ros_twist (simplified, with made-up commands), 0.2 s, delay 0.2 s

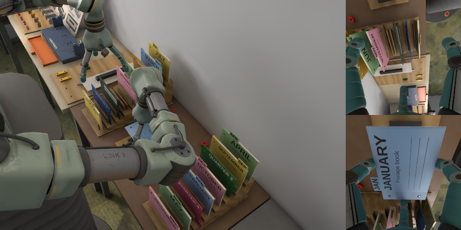R 467 -1 102, 1 1 -100, -86 51 0, 119, tips 0 -64 147, 58 37 146, -60 37 146. L 426 227 255, 0 0 -100, -94 -33 0, 142, tips 0 85 145, 73 -42 145, -73 -42 145. Base. Camera 136 -542 870, 43 53 -73, 81 -58 5

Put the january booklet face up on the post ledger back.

right_twist: {linear: {x: 0.000, y: -0.003, z: -0.133}, angular: {x: 0.00, y: 0.00, z: 0.00}}
right_gripper: {position: 0.104}
right_thumb: {thumb_x: 0.000, thumb_y: 0.000, thumb_z: 0.000}
right_index: {index_x: 0.000, index_y: 0.000, index_z: 0.000}
right_middle: {middle_x: 0.000, middle_y: 0.000, middle_z: 0.000}
left_twist: {linear: {x: 0.000, y: 0.000, z: 0.000}, angular: {x: 0.00, y: 0.00, z: 0.00}}
left_gripper: {position: 0.142}
left_thumb: {thumb_x: 0.000, thumb_y: 0.000, thumb_z: 0.000}
left_index: {index_x: 0.000, index_y: 0.000, index_z: 0.000}
left_middle: {middle_x: 0.000, middle_y: 0.000, middle_z: 0.000}
cmd_vel: {linear: {x: 0.000, y: 0.000}, angular: {z: 0.00}}
